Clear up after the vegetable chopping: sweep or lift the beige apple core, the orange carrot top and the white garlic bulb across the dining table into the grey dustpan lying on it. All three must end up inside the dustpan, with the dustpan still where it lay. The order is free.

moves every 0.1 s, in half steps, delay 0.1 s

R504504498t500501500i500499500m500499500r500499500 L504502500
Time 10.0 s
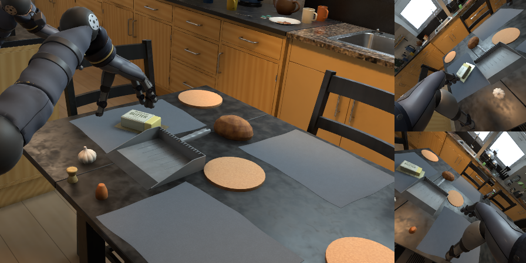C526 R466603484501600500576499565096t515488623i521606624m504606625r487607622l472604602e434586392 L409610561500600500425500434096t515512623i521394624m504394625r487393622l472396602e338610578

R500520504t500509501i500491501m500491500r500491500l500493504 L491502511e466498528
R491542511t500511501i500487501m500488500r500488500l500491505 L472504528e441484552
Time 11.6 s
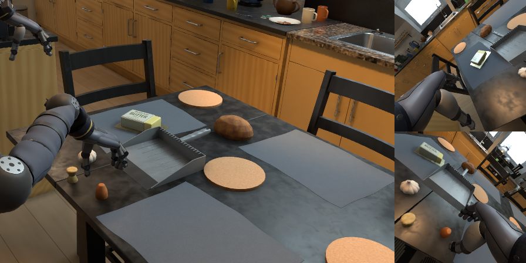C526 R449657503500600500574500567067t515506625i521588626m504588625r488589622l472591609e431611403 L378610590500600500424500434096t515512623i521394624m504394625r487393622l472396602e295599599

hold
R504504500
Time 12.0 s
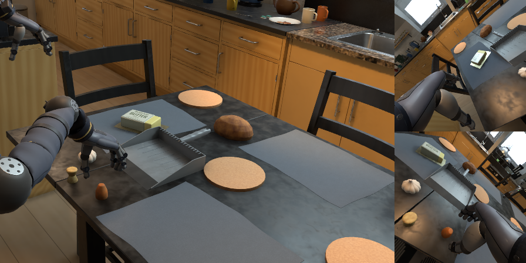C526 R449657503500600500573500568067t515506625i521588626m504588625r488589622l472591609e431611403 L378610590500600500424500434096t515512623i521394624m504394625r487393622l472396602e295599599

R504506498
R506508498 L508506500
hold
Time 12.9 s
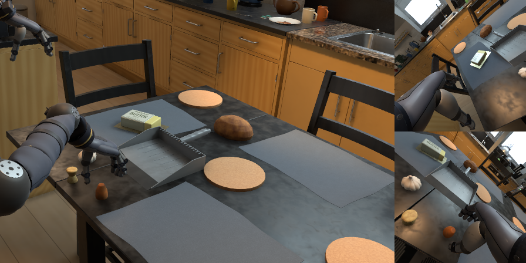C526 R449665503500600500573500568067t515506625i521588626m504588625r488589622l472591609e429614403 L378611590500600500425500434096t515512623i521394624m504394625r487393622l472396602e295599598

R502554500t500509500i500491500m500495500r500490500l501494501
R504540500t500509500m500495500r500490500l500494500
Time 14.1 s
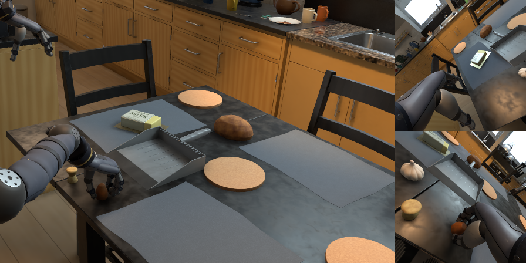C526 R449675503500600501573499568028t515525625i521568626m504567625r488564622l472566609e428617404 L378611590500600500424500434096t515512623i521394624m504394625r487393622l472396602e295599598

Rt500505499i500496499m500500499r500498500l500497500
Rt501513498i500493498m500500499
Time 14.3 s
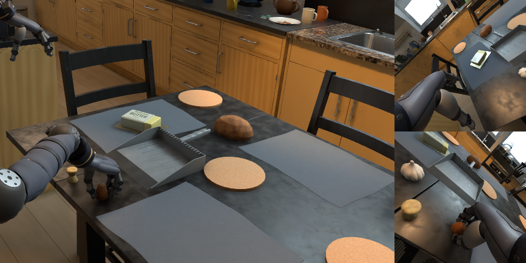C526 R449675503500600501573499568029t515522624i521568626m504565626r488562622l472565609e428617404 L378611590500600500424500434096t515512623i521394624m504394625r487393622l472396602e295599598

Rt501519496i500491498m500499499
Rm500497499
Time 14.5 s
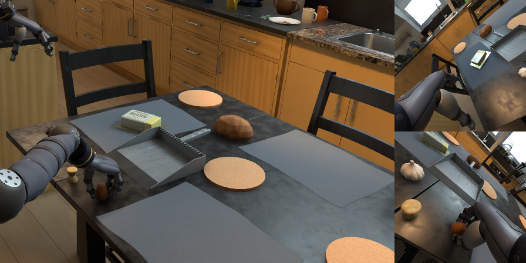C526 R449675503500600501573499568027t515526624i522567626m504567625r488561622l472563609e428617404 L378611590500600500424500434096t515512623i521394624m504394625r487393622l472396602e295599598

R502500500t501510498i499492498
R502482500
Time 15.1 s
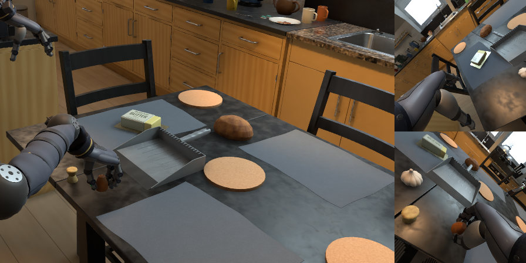C526 R449663504501600501574499568026t515526624i521567626m504567625r488561622l472563609e431612404 L378611590500600500424500434096t515512623i521394624m504394625r487393622l472396602e295599598

R524440560e523514580
R531466580
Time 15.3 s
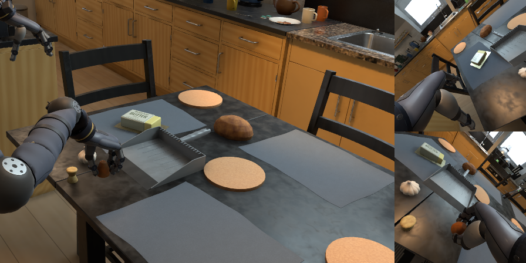C526 R451655509501600501574499568026t515526624i521567626m504567625r488561622l472563609e433613411 L378611590500600500424500434096t515512623i521394624m504394625r487393622l472396602e295599598

R534490592
R536500596
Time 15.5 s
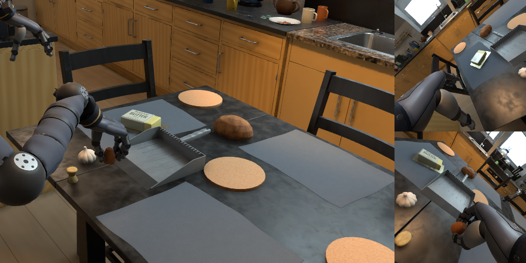C526 R454652518500600500573500568026t515526624i521567626m504567625r488561622l472563609e435615421 L378611590500600500425500434096t515512623i521394624m504394625r487393622l472396602e295599598

R536502594500500500500t501512497
R536504592t501513497i500491498
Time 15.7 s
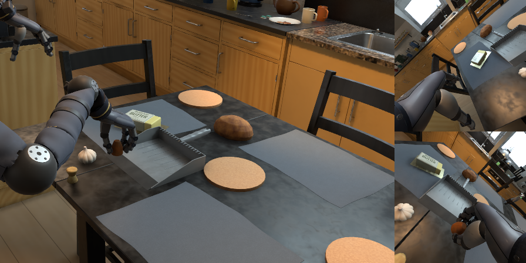C526 R458651532500600500573500568026t515526624i521567626m504567625r488561622l472563609e436615433 L378611591500600500425500434096t515512623i521394624m504394625r487393622l472396602e295599598

R536504594t501515496i500490497m500496498
R536504594
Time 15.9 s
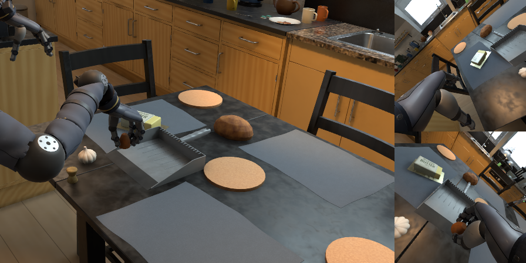C526 R461651539499600500573501568026t515526624i521567626m504567625r488561622l472563609e436615443 L378611590500600500425500434096t515512623i521394624m504394625r487393622l472396602e296599598

R536508594
R534520592e483472609
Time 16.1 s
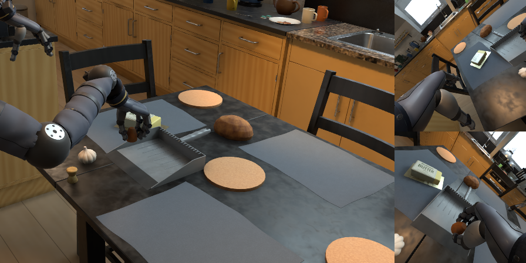C526 R465651550499600500573501568026t515526624i522567625m504567625r488561622l472563609e435612455 L378611590500600500425500434096t515512623i521394624m504394625r487393622l472396602e296599598

R533536584e477470605
R526558562500500498500e477474583
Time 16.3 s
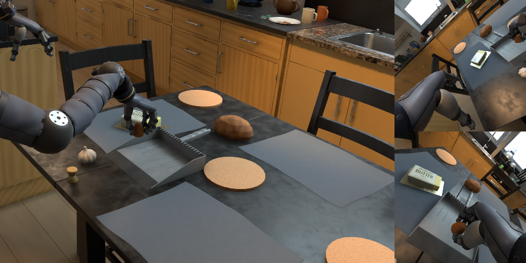C526 R469655562499600500573501568026t515526624i522567625m504567625r488561622l472563609e433609465 L378611590500600500425500434096t515512623i521394624m504394625r487393622l472396602e295599598

R518578535e478486561
R511578515e482494539
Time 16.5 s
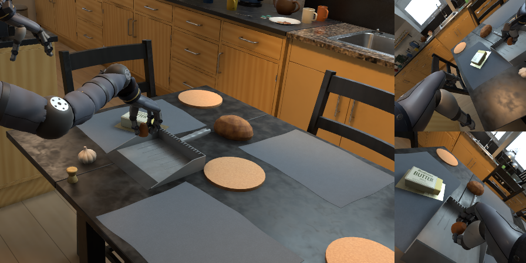C526 R470660566499600499573501568026t515526624i522567625m504567625r488561622l472563609e431607471 L378611591500600500425500434096t515512623i521394624m504394625r487393622l472396602e295599598

R506566502e486496525
R504550496502500500500e489502515
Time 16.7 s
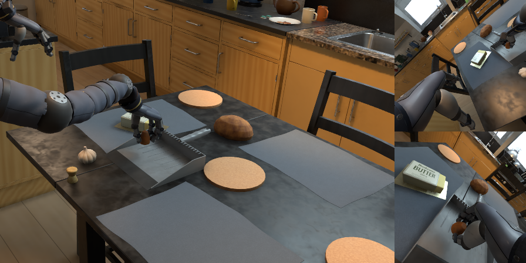C526 R470668567500600499573501568026t515526624i522567625m504567625r488561622l472563609e430607473 L378611590500600500425500434096t515512623i521394624m504394625r487393622l472396602e296599598

R504536498t501511497i499493498m501497499e489504515
R504522500t500504500i500497500m500499500
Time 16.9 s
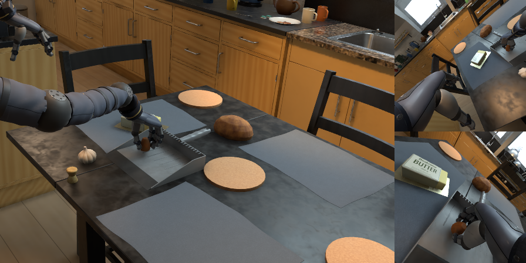C526 R471672567500600500573500568026t515526624i522567625m504567625r488561622l472563609e429608474 L378611590500600500424500434096t515512623i521394624m504394625r487393622l472396602e296599598

Rt500499500i500501500m500501500r500501500l500501500
Rt500498500i500502500m500502500r500503500l500503500
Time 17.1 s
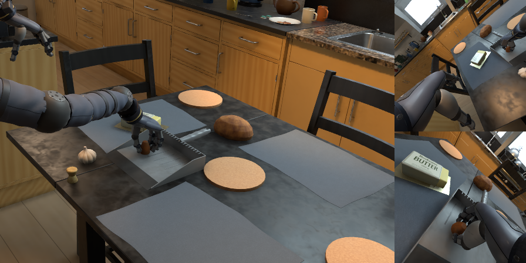C526 R471674567500600500573500568027t515525625i522568626m504567625r488561622l472563609e429608474 L378611590500600500424500434096t515512623i521394624m504394625r487393622l472396602e296599598

Rt500497500i500503500m500504500r500504500l500504500
Rt500496500i500504500m500504500r500505500l500505500 L504504498
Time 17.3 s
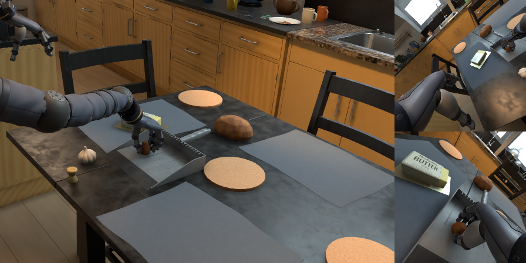C526 R471674567500600500573500568030t515524624i522569626m504568625r488562622l472564609e429608474 L378611590500600500424500434096t515512623i521394624m504394625r487393622l472396602e296599598

Rt500490500i500511500m500511500r500513500l499516500
Rm500509500l500513500
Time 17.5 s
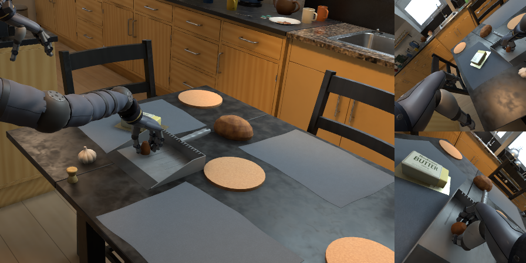C526 R471674567500600500573500568035t515522625i522571626m504571625r488565622l472567610e429608474 L378611590500600500425500434096t515512623i521394624m504394625r487393622l472396602e295599598

Ri499507500r500511500l501512499
Rr500507500l501505499
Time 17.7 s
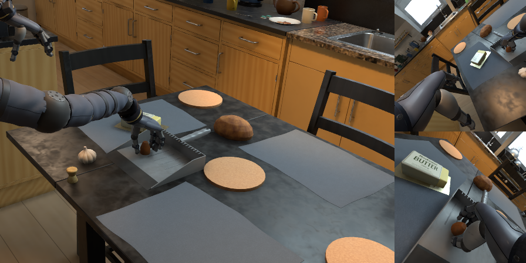C526 R471674567500600500573500568049t515515625i522579626m504578625r488575622l472579610e429608474 L378611590500600500425500434096t515512623i521394624m504394625r487393622l472396602e295599598

hold
Rl500501500
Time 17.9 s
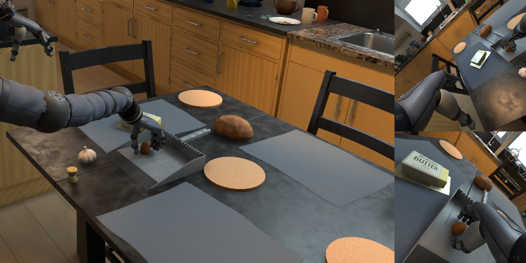C526 R471674567500600500573500568051t515514624i521580626m504579625r488579622l473582609e429608474 L378611590500600500425500434096t515512623i521394624m504394625r487393622l472396602e295599598

hold
hold
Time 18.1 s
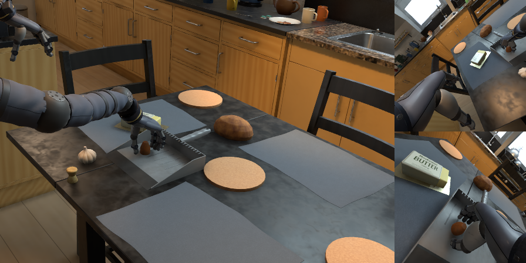C526 R471674567500600500573500568051t515513624i521580626m504579625r488580622l473582609e429608474 L378611590500600500425500434096t515512623i521394624m504394625r487393622l472396602e295599598

hold
R502474500
R500442498
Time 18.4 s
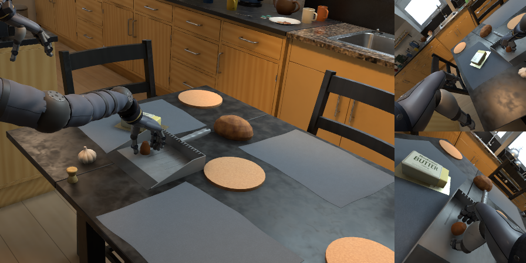C526 R471673567500600500573500568051t515513624i521580626m504579625r488580622l473582609e430607473 L378611590500600500425500434096t515512623i521394624m504394625r487393622l472396602e296599598

R495420490
R481418477t500496500i500504500m500504500r500504500l500504500
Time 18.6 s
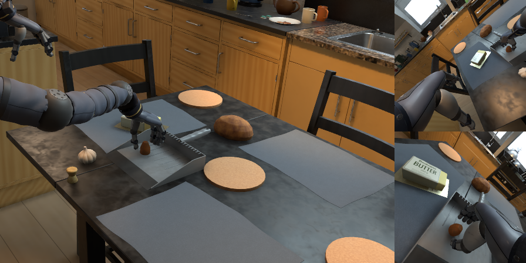C526 R470665566500600500573500568051t515514624i521580626m504579625r488580622l473582609e433604470 L378611590500600500425500434096t515512623i521394624m504394625r487393622l472396602e296599598

R459440455t500493500i500507500m500508500r500508500l500507500
R438472436e522504433
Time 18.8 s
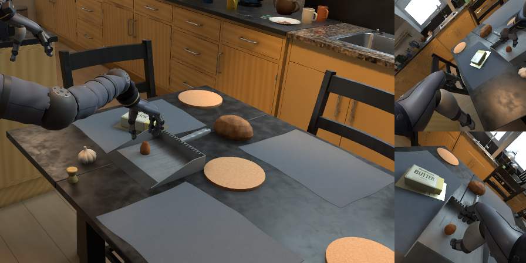C526 R467655563500600500573500568055t515512624i521582626m504581625r488582622l472585609e438602462 L378611590500600500424500434096t515512623i521394624m504394625r487393622l472396602e296599598

R428498425e514516433
R426510425l500501500e508516438
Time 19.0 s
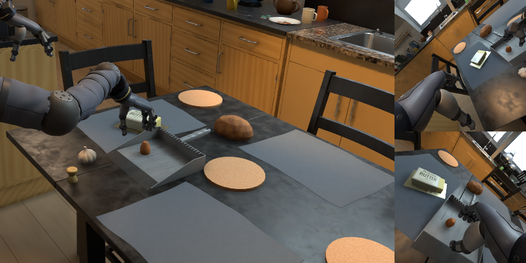C526 R459653555501600500573499568064t514508624i521586626m504587625r487587622l472589609e440604453 L378611590500600500424500434096t515512623i521394624m504394625r487393622l472396602e295599598

R426516425e503516444
R426516425
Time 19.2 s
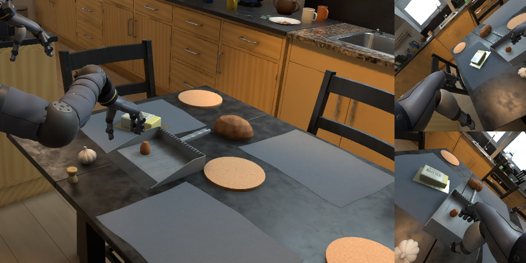C526 R451654547501600501573499568065t514507624i521587626m504587625r487588622l472590609e440606445 L378611590500600500424500435096t515512623i521394624m504394625r487393622l472396602e295599598

R424516425
R426516425
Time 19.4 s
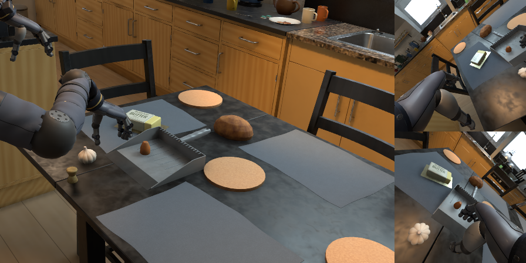C526 R441655537501600500573499568066t514506624i521587626m504587625r488588622l472590609e440607438 L378611590500600500424500434096t515512623i521394624m504394625r487393622l472396602e295599598

R432516432
R440514438
